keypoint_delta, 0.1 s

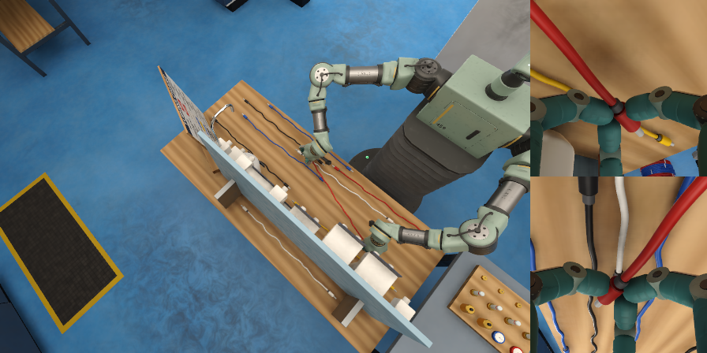R 150 1253 547, -16 96 25, -92 -5 -39, 9, tips 0 -16 133, 8 8 131, -5 9 130. L 409 1255 63, 8 95 -29, 87 7 49, 9, tips 0 14 133, 10 -8 131, -3 -10 129. Base. Camera 1301, -5 94 33, 100 5 0

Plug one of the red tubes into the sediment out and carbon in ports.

R505492493487499493505500497t500515490i486489487m509489489 L508493499487500494501501504t500485490i485510487m508513489 B500500500
